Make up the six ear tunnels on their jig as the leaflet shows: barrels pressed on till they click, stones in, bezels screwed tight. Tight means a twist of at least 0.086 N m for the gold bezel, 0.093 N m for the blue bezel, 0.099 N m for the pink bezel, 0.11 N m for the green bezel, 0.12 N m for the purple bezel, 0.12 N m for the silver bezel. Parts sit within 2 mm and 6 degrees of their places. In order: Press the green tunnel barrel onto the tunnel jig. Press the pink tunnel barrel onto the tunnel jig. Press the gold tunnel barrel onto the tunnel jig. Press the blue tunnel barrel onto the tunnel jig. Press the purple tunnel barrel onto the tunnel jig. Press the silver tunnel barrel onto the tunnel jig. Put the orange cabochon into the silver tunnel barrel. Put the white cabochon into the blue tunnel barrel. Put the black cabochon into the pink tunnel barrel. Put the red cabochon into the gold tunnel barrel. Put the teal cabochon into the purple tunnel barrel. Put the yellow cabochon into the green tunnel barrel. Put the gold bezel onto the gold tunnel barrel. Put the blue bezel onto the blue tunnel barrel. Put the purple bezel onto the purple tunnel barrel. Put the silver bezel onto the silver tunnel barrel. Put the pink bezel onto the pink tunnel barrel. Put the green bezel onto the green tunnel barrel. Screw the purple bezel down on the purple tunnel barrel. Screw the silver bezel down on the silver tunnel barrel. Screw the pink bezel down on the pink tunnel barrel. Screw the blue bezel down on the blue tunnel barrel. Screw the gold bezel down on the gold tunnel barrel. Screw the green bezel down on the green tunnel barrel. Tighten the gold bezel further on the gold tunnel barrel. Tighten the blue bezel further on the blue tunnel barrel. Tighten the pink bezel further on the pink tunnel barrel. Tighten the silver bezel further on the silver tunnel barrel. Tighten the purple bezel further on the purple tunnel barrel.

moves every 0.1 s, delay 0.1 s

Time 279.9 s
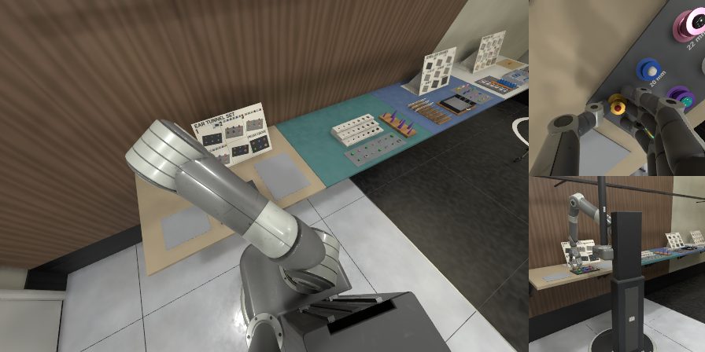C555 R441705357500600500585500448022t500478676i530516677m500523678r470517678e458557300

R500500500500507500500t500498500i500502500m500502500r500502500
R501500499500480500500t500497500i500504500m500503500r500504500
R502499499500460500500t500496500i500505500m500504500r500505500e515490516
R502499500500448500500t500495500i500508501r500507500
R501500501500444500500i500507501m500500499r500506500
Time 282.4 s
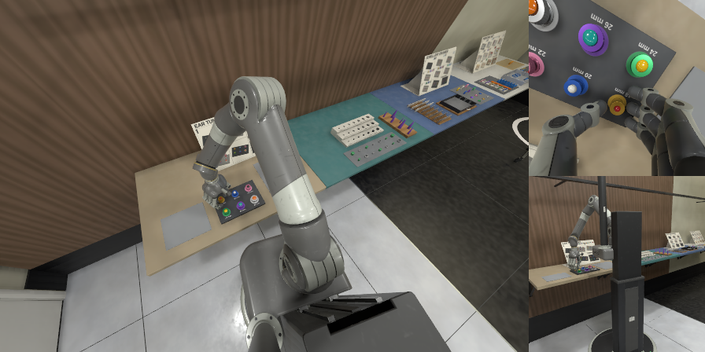C555 R442705357500600500446500416032t500471676i530527678m500527678r470526678e496555337

R499500500500465500500t500505500i500496500r500496500
R500500501500490500500t500505500i500496500m500494500r500496500
R500500501500517500500t500504500i500496500m500499500r500496500
R501500500500537500500t500505498i500498499m500496498r500498499
R501500500500549500500t500511496i500496499m500492497r500496499
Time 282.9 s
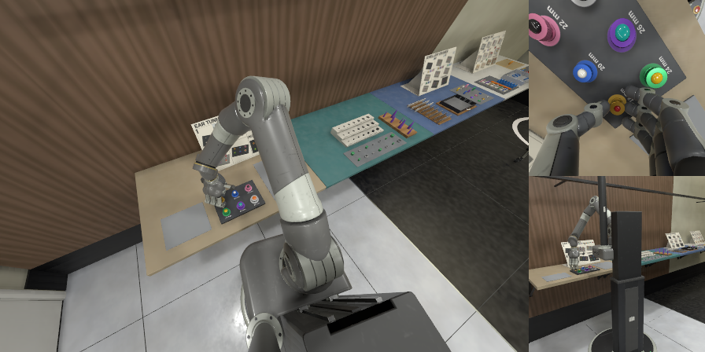C555 R442705358500600500463500407023t500477676i530521678m500523679r470521678e499557340

R501500500500554500500t500513495i500496498m500491497r500495498
R500500499500555500500t500511496r500497499
R500500499500555500500i500496499m500489497r500497499
R500500499500556500500i500498500
R500500499500557500500t500508497
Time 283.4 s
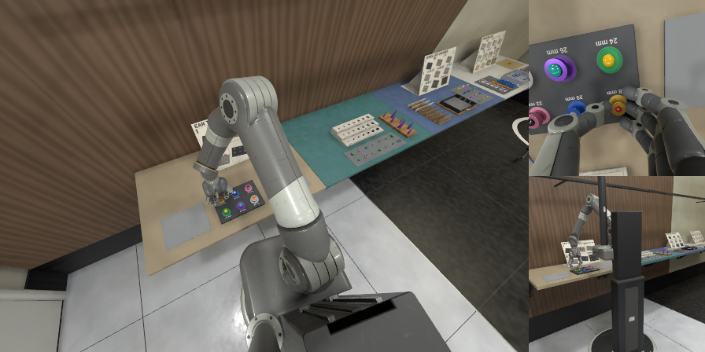C555 R442705357500600500401500486020t500480675i530516676m500523679r470516676e491554333

R499500499501558500500t500507498
R500500499501557499500i500501500
R500500499500557500500t500506498m500489497r500501500
R500500500500557500500i500501501m500491498r500501501
R500500500500557500500t500505499i500501501
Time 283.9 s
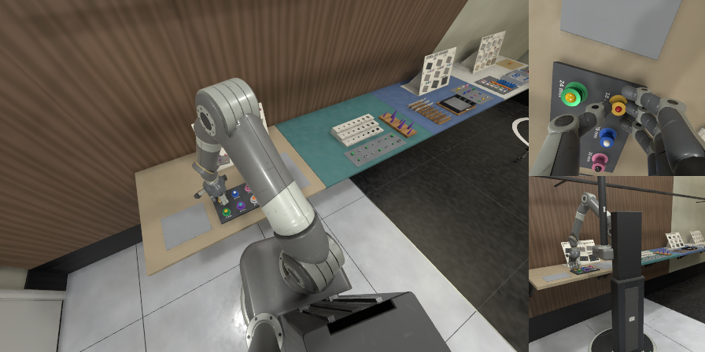C555 R442705357500600500444500583020t500480675i530516676m500524679r470516676e482552324

R500500499500557500500t500504499m500489497r500501501
R500500500500556500500
R500501500500557500500m500491498
R500500499500557500500t500503499i500501500r500501500
R500500499500557500500m500492498
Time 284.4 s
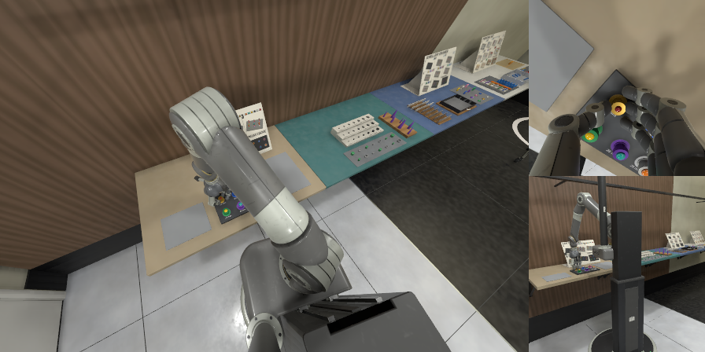C555 R441705357500600500550500587021t500479675i530517677m500523679r470517677e472552315

R500501500500557499500t500502499
R500500500500556499500i500501500r500501500
R500500500501556500500e484506483
R500501500501557500500t500504499
R500501500500557500500
